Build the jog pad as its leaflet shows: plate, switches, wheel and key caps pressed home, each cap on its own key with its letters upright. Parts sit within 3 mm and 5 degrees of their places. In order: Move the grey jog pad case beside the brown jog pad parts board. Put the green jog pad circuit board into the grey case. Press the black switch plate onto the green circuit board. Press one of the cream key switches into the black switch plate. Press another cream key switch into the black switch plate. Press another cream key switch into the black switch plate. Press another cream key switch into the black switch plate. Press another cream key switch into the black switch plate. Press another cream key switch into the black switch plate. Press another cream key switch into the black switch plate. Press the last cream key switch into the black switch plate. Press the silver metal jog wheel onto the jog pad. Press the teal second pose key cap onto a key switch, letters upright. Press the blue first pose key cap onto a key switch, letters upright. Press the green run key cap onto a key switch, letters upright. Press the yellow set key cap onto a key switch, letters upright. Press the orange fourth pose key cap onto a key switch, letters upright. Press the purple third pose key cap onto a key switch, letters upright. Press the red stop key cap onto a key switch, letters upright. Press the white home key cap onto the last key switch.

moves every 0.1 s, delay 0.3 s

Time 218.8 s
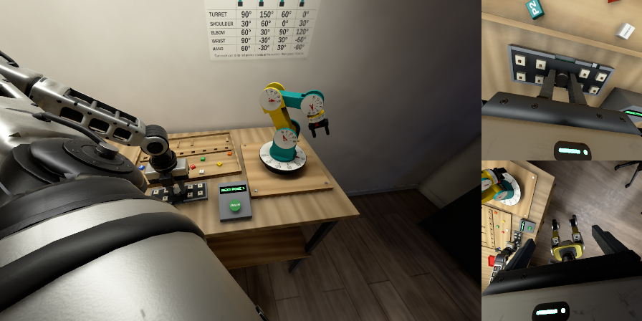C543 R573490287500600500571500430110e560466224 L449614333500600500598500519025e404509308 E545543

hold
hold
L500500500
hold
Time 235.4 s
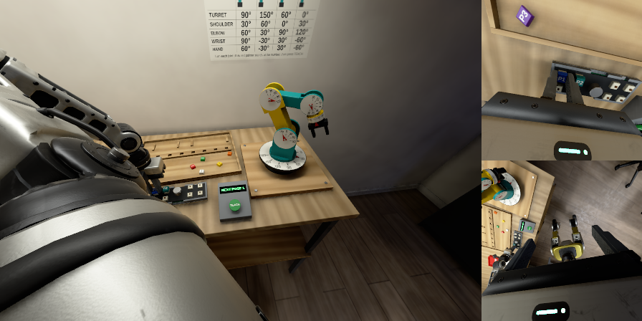C542 R573490288500600500571500430110e560466224 L430613334499600500598501518017e407497304 E545543

hold
hold
hold
L500500500
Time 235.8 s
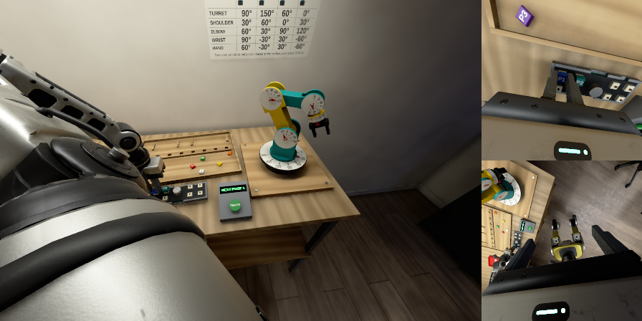C543 R573489287500600500571500430110e560466224 L430613333500600500598500518017e408496303 E545543

hold
hold
hold
L500500500500500500510
L500500500500500500505
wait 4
L500499500
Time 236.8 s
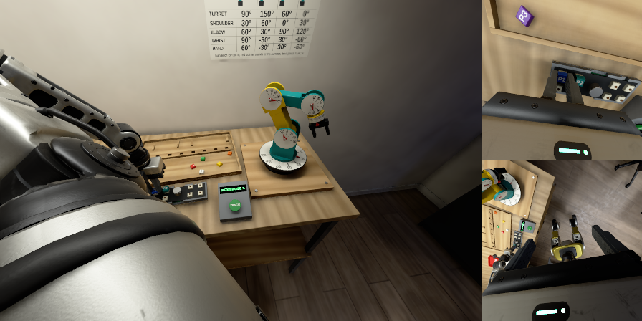C543 R573489288500600500571500430110e560466224 L430613333500600500598500518017e408496303 E545543

L500494500
L500486500
L503482504
L506482509500501500506
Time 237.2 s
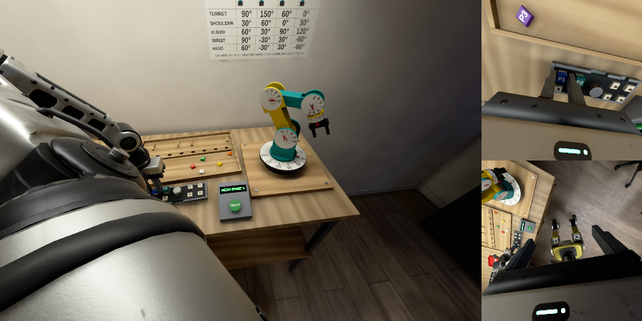C543 R573489288500600500571500430110e560466224 L430613333500600500598500518022e408496303 E545543

L514488520500502500500
L522496531500503500500
L530500542500504500500
L536501551500505500500
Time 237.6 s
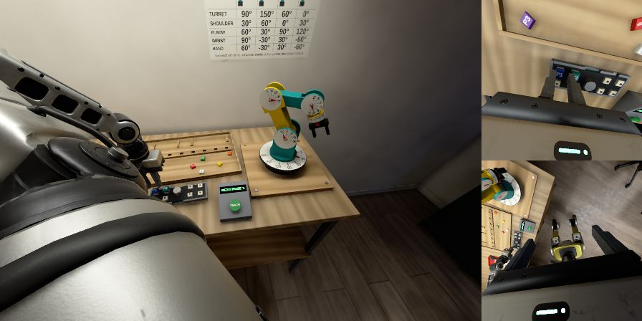C543 R573489288500600500571500430110e560466224 L432605336500600500599500517028e408494300 E545543

L539500554500506500500
L539501554500506500500
L535503550501505500500
L531506544501504499500
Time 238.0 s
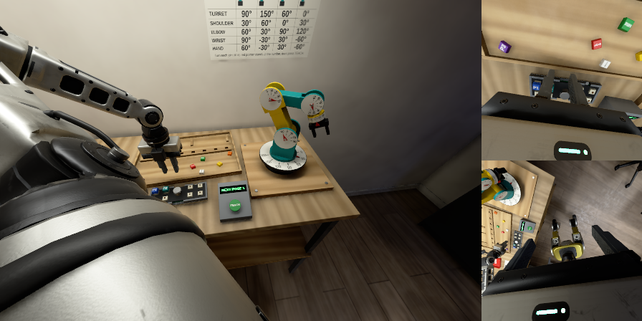C543 R573489288500600500571500430110e560466224 L445605355500600499599500510028e409507314 E545543

L523508532501503500500
L514510520501502500500
L507507511
hold
